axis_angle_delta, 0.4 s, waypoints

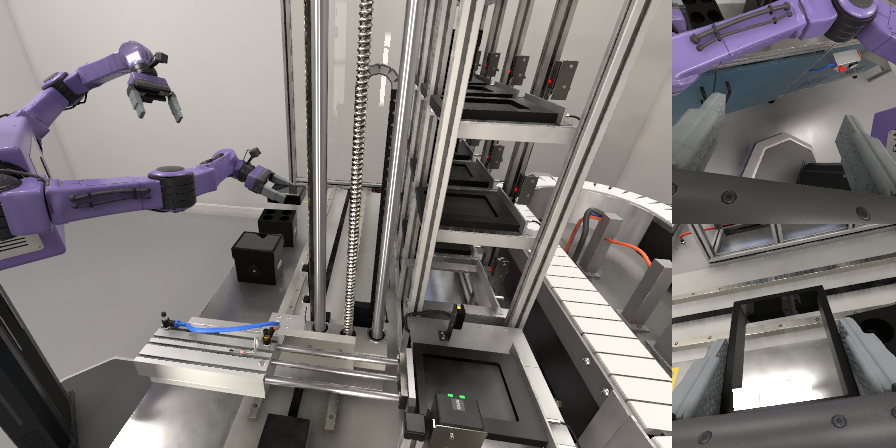R 707 -120 120, 64 -64 -41, -71 -71 0, 88. L 424 71 362, 0 -75 -67, -94 -23 26, 94. Camera 231 -1006 560, 54 69 -49, 80 -60 2

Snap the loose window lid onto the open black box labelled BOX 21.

right position: -7.8 -7.5 0.4; rotation: -0.11 -0.07 0.99 4.5; gripper: 7.8
left position: 0.0 0.0 0.0
